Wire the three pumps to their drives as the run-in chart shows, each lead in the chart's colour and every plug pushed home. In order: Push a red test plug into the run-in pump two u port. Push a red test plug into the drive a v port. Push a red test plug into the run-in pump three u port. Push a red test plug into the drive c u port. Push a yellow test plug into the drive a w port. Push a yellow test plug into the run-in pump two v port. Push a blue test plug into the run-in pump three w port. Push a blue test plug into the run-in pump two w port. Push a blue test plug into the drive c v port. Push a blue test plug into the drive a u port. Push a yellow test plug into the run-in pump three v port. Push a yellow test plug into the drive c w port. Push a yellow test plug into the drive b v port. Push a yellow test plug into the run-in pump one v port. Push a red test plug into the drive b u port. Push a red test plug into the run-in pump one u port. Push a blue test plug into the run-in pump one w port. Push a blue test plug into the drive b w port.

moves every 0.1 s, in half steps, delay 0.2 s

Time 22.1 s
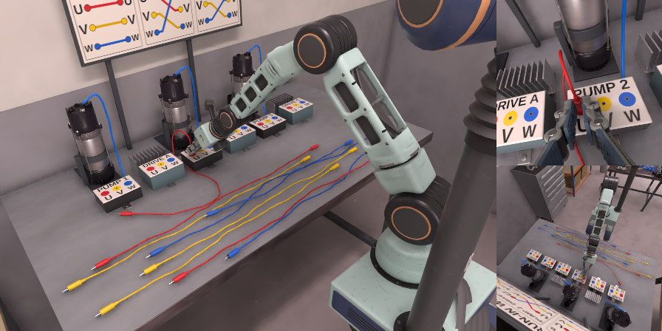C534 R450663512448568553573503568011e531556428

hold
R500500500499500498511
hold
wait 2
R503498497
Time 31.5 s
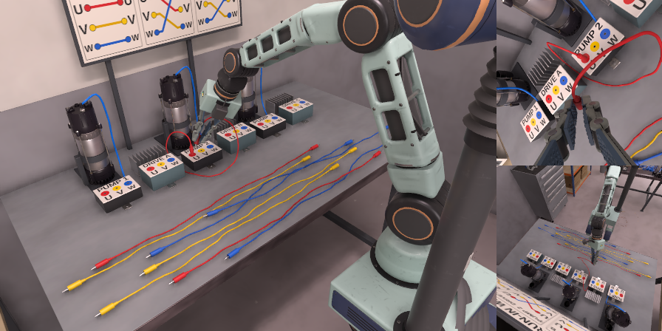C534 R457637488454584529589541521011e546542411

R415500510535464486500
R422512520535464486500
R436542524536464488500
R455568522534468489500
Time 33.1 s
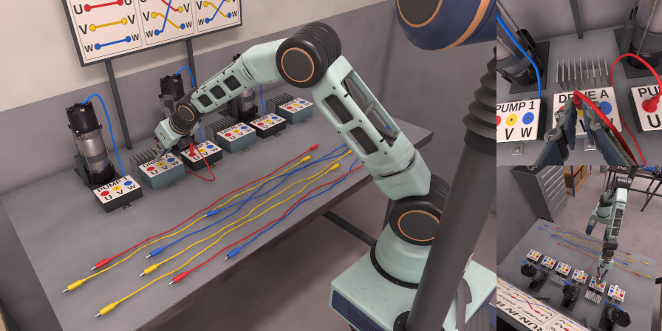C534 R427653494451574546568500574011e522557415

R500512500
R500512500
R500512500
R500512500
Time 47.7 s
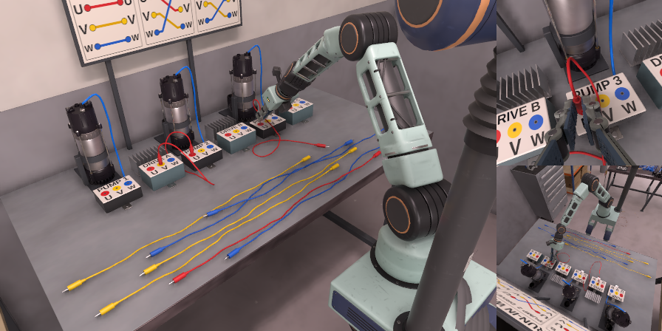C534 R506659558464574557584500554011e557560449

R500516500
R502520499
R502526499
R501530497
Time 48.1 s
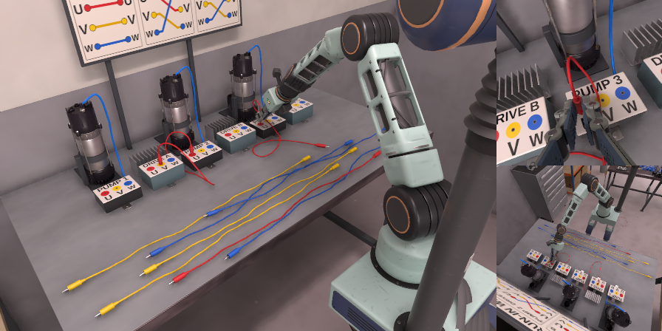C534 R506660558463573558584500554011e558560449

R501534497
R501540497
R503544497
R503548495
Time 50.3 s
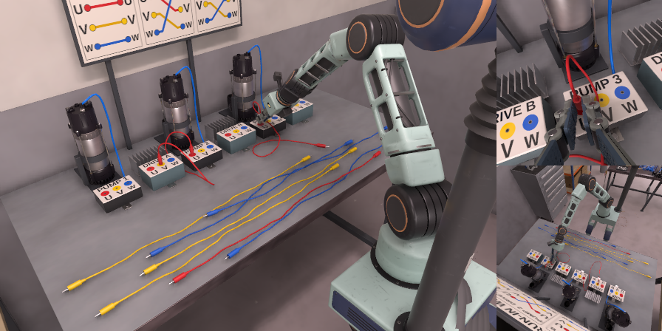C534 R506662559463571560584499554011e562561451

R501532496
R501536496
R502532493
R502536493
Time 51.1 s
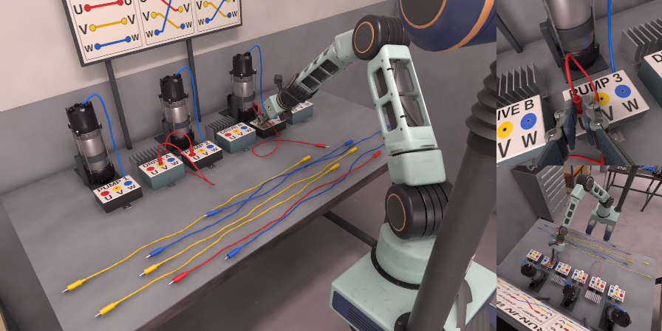C534 R506663558462568562585498553011e565562453

hold
R499506503
hold
hold
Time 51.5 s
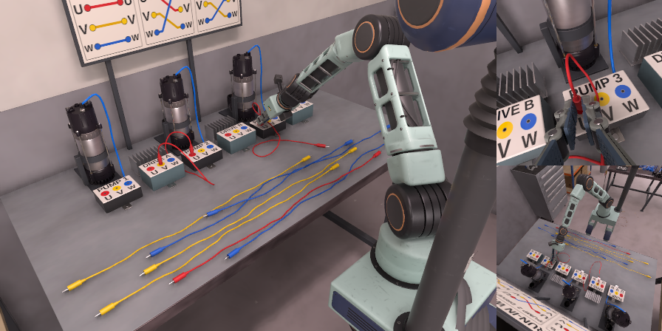C534 R506663558462569562584498553011e566562453

hold
R499508503
R499512503
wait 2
R499502503
hold
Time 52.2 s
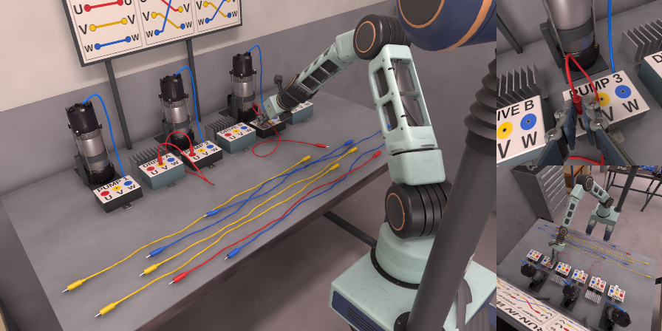C534 R506663559462568563585498553011e566562453

R498502501500500500500
hold
R500500500
hold
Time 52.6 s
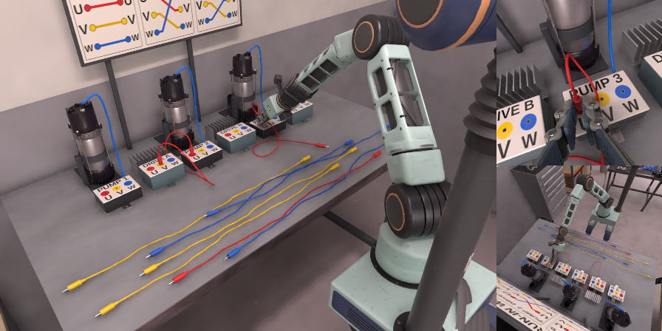C534 R506663559462568562585498553011e565562453

hold
hold
R500500500500500500511
hold
hold
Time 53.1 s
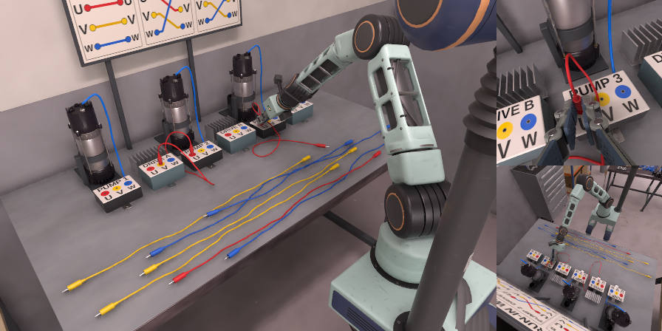C534 R506663559462568562585498553011e566562453

hold
R503498497
R516492478
R528484457497498497500
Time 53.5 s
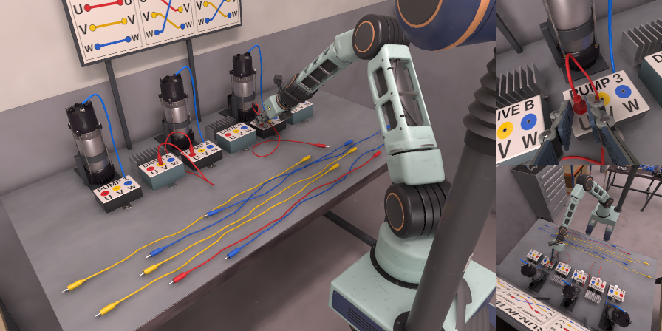C534 R506663558462568562585498553022e566562453

R532472451491492486503
R530464452483488474500
R525460460478484467500e416470440
R523462473476482461500
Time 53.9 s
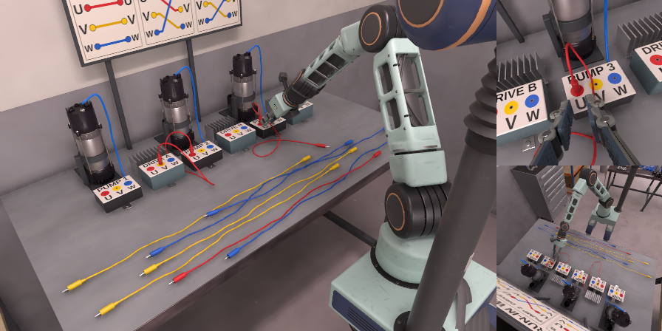C534 R512659550465574558582495557025e566556447

R526474483473482456500
R518478485475482456500
R521484489475482456500
R521488489475482456500
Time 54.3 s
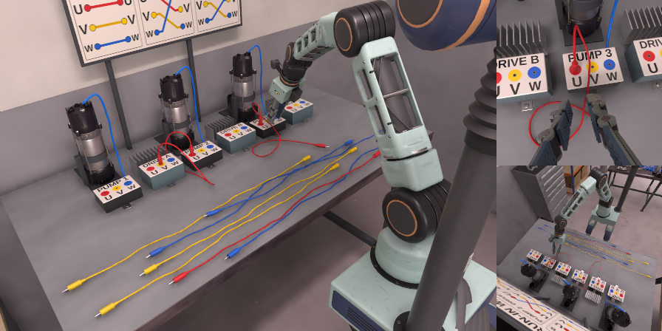C534 R517652544481590539570484570025e551553438

R521496489475482456500
R523500488475480456500
R523508488475480456500
R522512490473480456500
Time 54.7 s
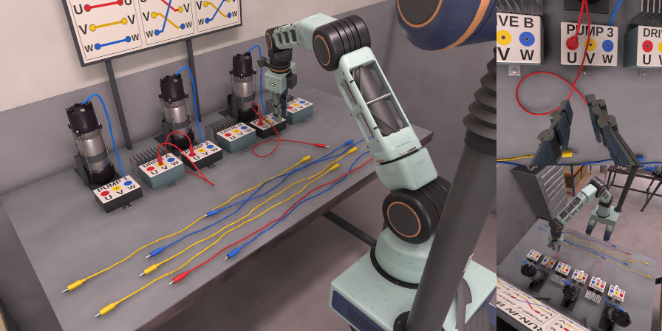C534 R522650541507598521553479582025e543561444

R520516491473480456500
R520520491475482458500
R520524491475480458500
R521526493475480456500
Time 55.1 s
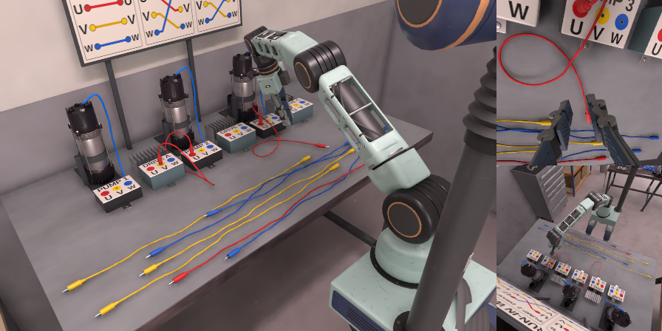C534 R527652539536593505534482593025e534576453

R523534492475480456500
R528542489475480456500
R534548489480484465500
R539550489486490477500
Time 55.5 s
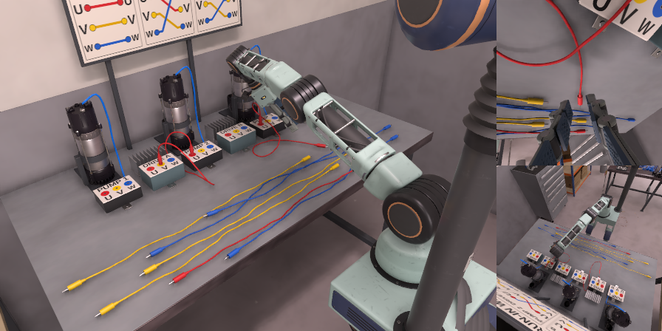C534 R532659538563578496515493599025e528599461

R531536492492496488500
hold
hold
hold
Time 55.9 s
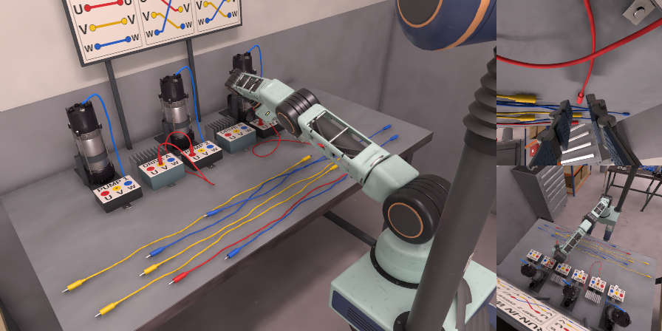C534 R539667536574567493509500600025e525608462

R519506500500498500500
R544512498502496499500e489446479
R562520496503496501500
R568526494501494502500
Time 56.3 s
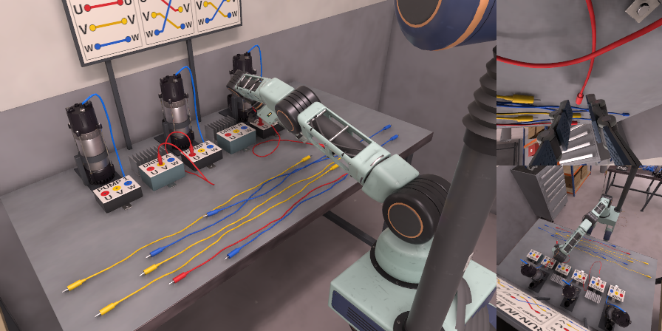C534 R541668536574567494507500600025e525606461

R547528497
R518524498500498500500
R503518501
R500512500
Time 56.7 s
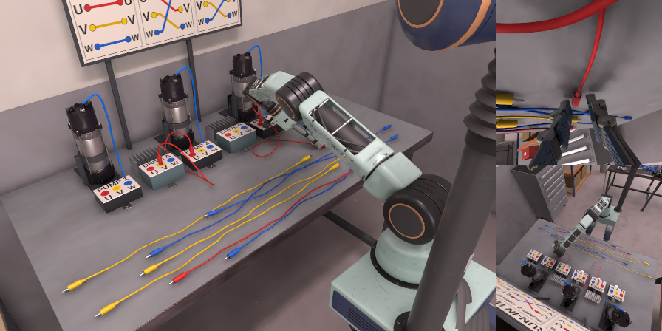C534 R553673535574567497505500600025e525596458

hold
R500510500500500500475
hold
hold
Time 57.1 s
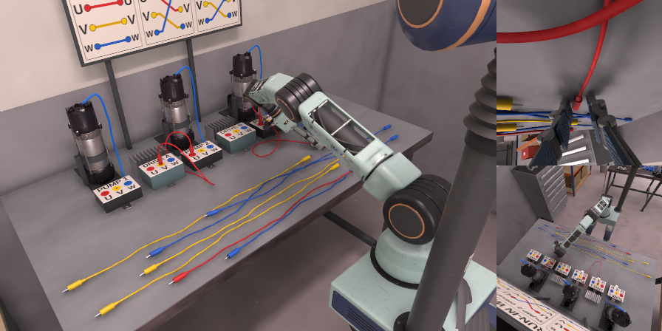C534 R553674535574567497504500600025e525597458

hold
hold
hold
hold
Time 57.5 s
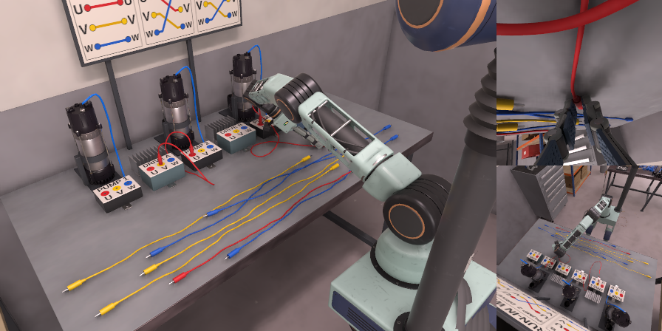C534 R553675534574567497505500600011e525597458

hold
R502478506503500503500
R503446508504502507500
R502416512513512519500
R499410522520520533500
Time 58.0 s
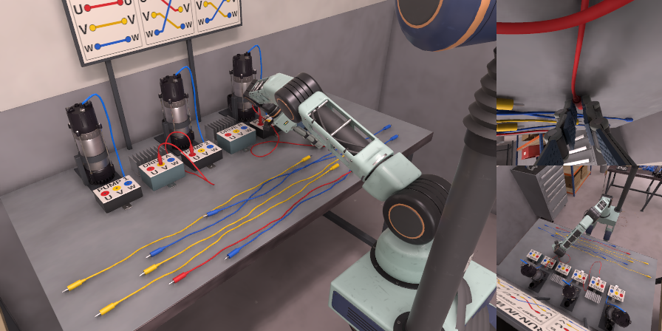C534 R553673535574567497504499600011e525595457

R494414532524524540500
R489430537524524540500
R486444545524522540500
R484452552526522540500
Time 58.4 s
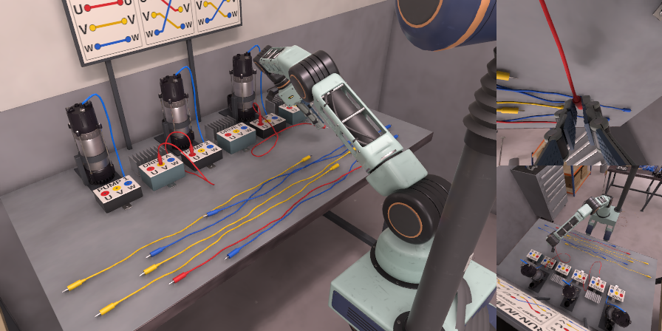C534 R553655539558582499518489598011e534582456

R481462555527524542500
R476474554527524542500
R479480556527522542500
R478482554527522542500
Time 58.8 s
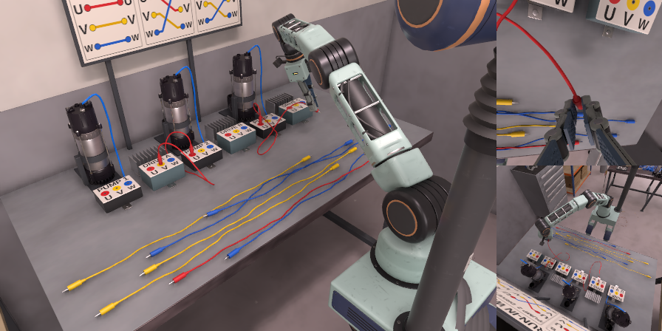C534 R549645550532595507540480589011e544576458

R480484553526522540500
R477486552526522540500
R479488551527524542500
R479490551527524544500
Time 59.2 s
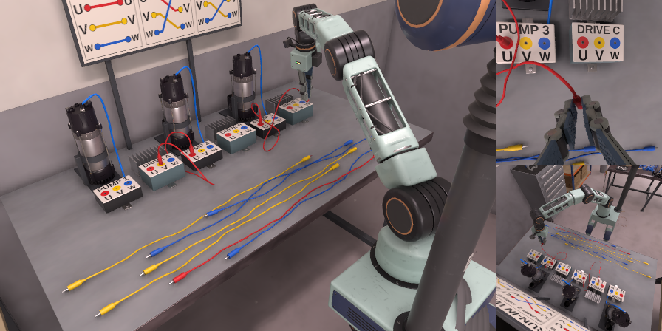C534 R544640562505597523561479576011e552572458

R479496549527522542500
R477504550526522540500
R476528548526522540500
R478554541523522537500
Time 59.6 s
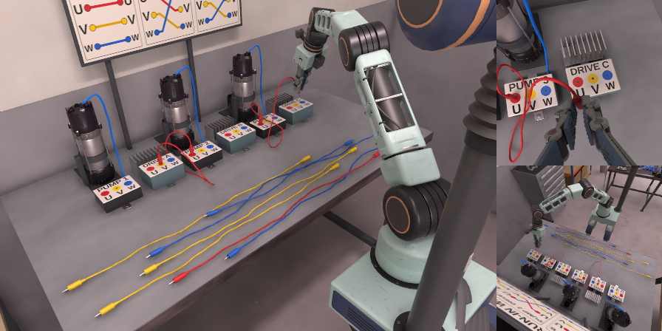C534 R539638573482589542578488561011e559567456

R488570527517514524500
R494568513e508518516
R499546503e498514511
Re497506503
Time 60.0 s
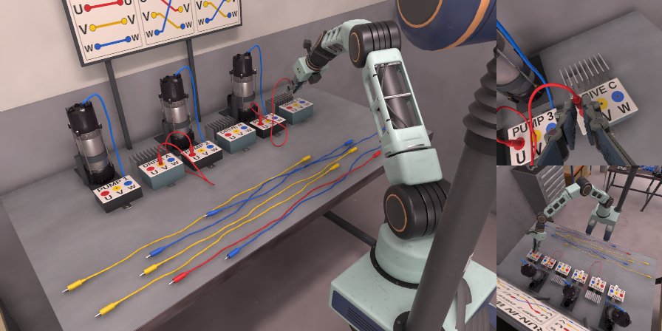C534 R535647581469574559588500547011e564567457

hold
hold
R497502499
hold
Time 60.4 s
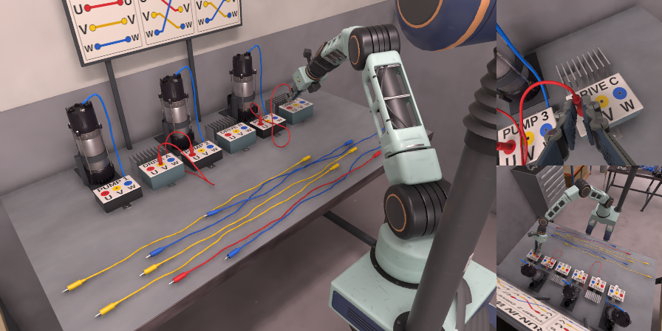C534 R535653582468574560588500547011e564569459

hold
R498502501
hold
hold
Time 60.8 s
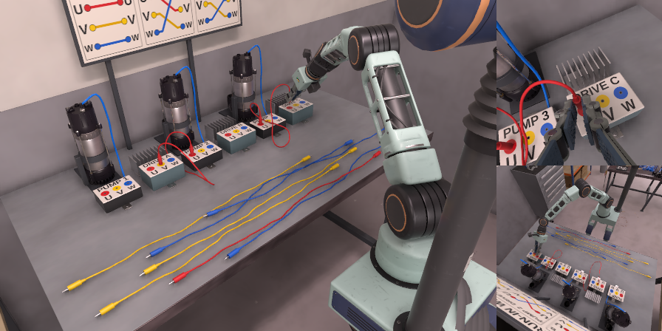C534 R535653582468574559588500547011e564569458

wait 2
R503504501499502503500
R505508503499502504500
R505510503499500504500
R502510499
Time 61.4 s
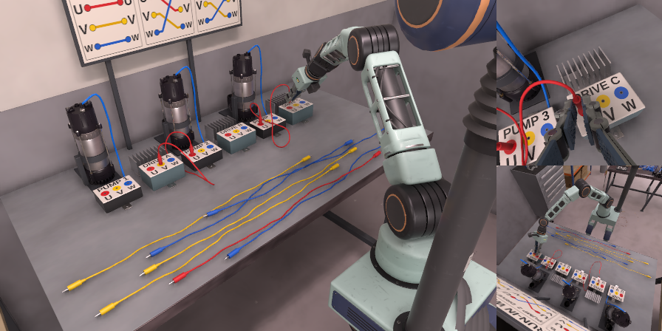C534 R535653582468574559588501547011e564569459

R502510499
R500512500
R500512500
R497512499
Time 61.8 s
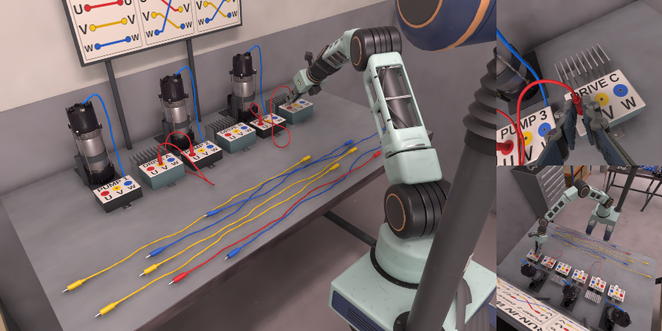C534 R535656582467573559588502547011e566570460

R499512498
R499516498
R501518497
R501522496
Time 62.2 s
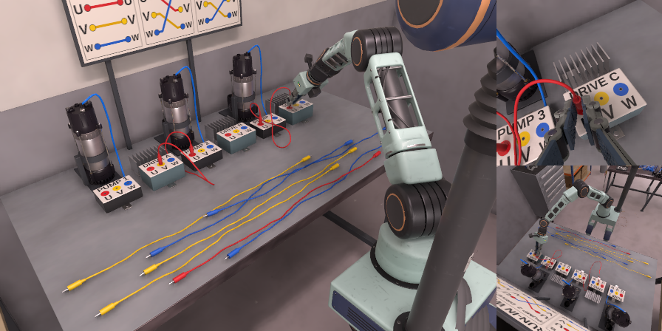C534 R535657582467573560588502547011e566570460

R501520496
R501524496
R501530496
R500532494
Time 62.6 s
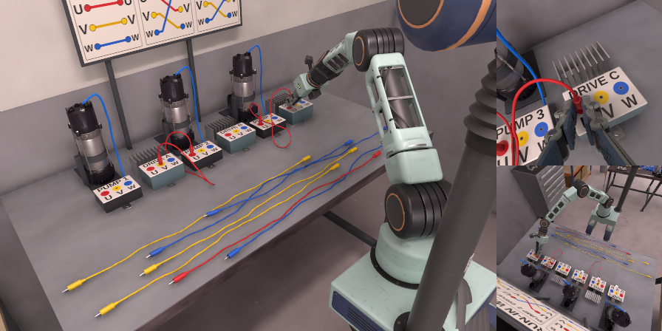C534 R535658582467572561588502547011e567571460

R500538494
R500542494
R501546491
R501550491
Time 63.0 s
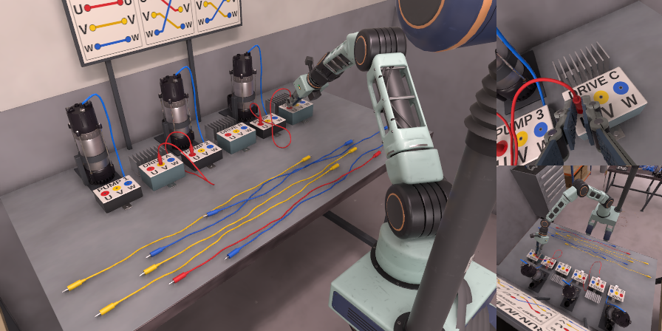C534 R535659582466571562589501546011e568571461

R499506504500500500500
hold
hold
hold
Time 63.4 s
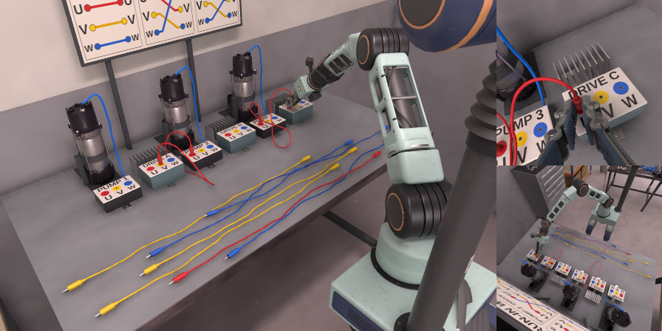C534 R535659582466570563589501546011e570570460

hold
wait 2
R501510502
R501512502
hold
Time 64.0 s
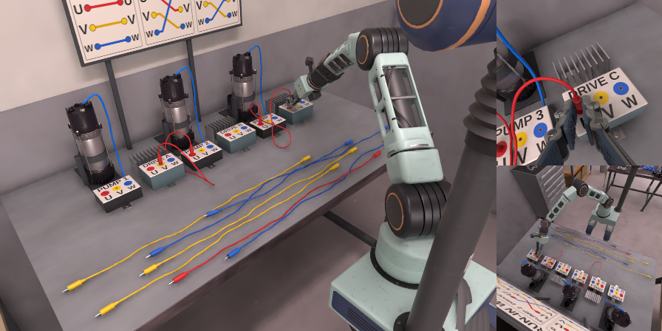C534 R535659582466570562588501547011e569570460

hold
R500514500
R500520500
R499524498
R501528497
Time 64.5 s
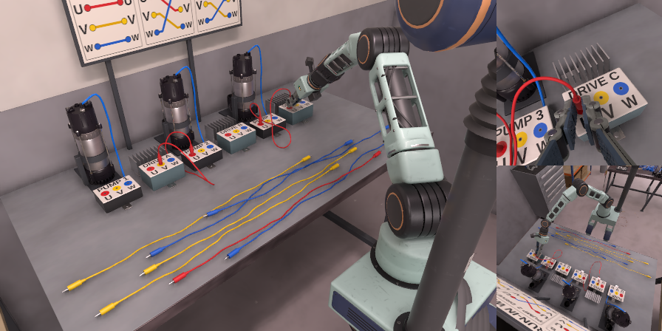C534 R535659582466570563589501547011e570570460

R501534497
R501538496
R501542496
R502538493
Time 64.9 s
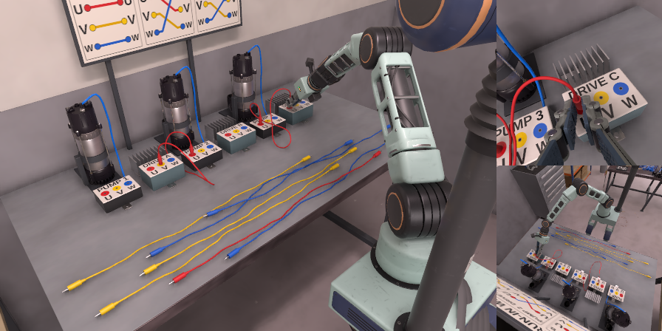C534 R535659582466569564589501546011e571570461

R502544493
R502548493
R501552491
R499506504498500501500
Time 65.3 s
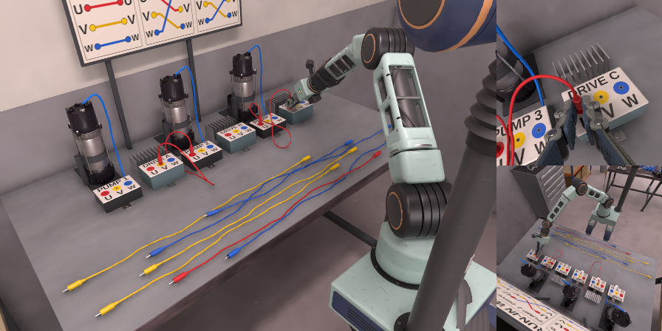C534 R535660582466568565589501546011e572571461

hold
hold
hold
hold
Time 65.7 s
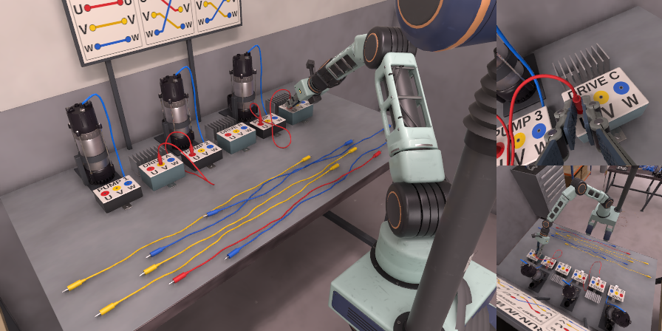C534 R535660582465568565589502546011e573570461

hold
R499510503
R499512503
hold
hold
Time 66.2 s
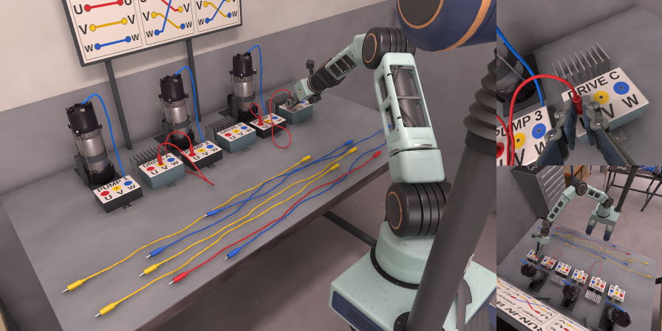C534 R535660582465567565589501546011e573570461

R499502503500500500500
hold
hold
hold
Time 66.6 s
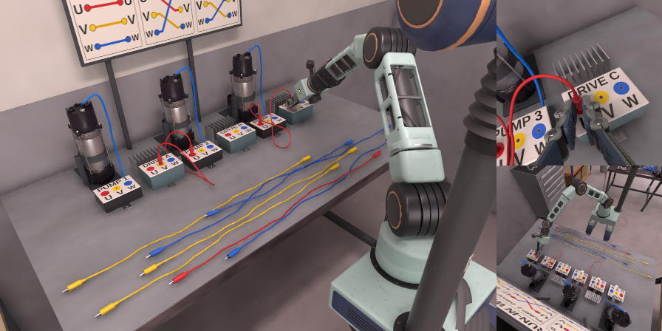C534 R535660582465567565589501546011e573570461

R500500500
hold
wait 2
R500500500500500500511
hold
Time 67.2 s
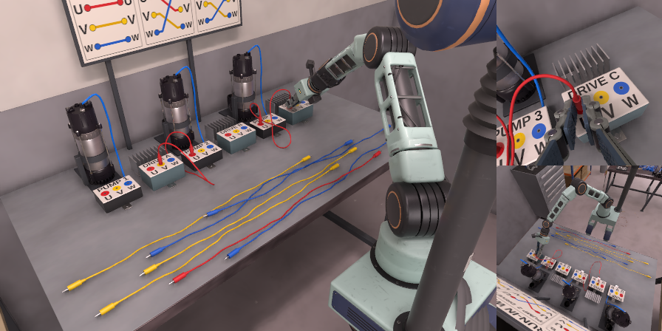C534 R535660582465567565589501546011e574570461

hold
hold
R503500495
R513492475499500498500
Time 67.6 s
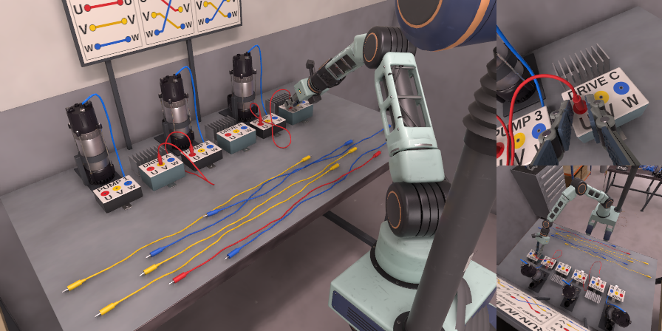C534 R535660582465567565589501546022e574570461

R523480450497502499500
R524462420492504503503
R512454397486508503500
R488454388478512503500
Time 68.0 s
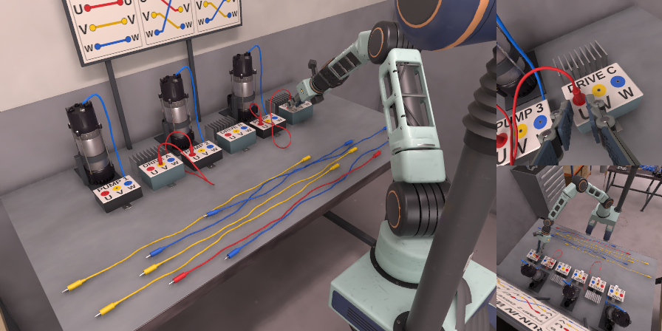C534 R538658577466568565589501546022e576565457

R460462389472514505500
R446470389468516506500
R438476390466518507500
R428486393468518506500
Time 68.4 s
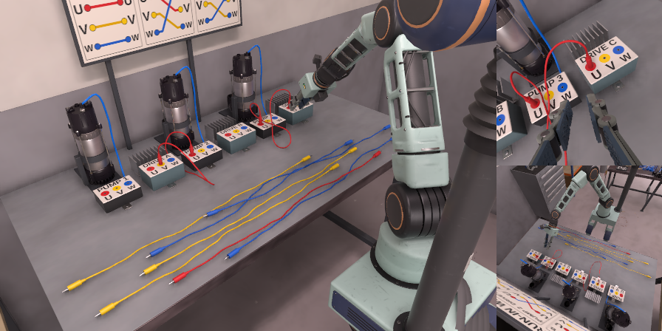C534 R536649554469575558592509538025e569550439

R421494398468518505500
R416498402468518505500
R416502406468518506500
R413506405468516506500
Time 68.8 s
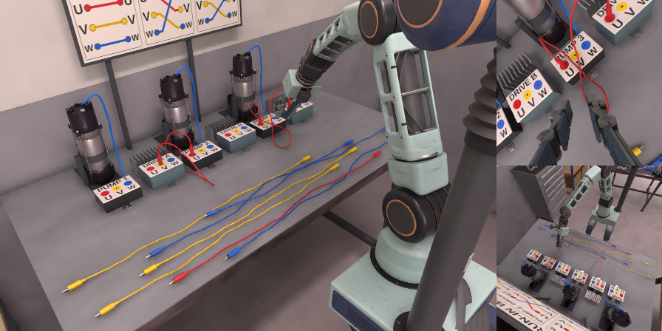C534 R521645531471585544595521522025e558544424

R409506406468516506500
R409506406468516506500
R412508407468516506500
R412506409468518506500
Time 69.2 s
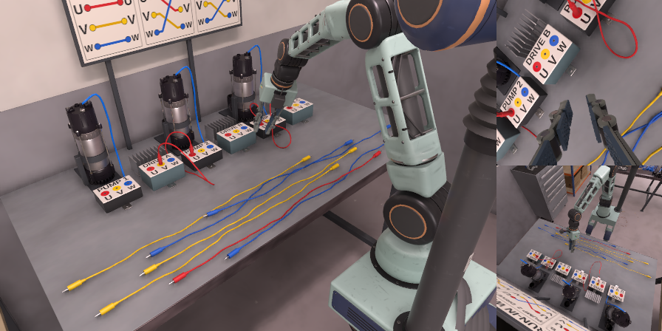C534 R502646510472592527596528504025e552543418

R409506406468518506500
R414508407468516506500
R413508405469516508500
R411508405469516508500
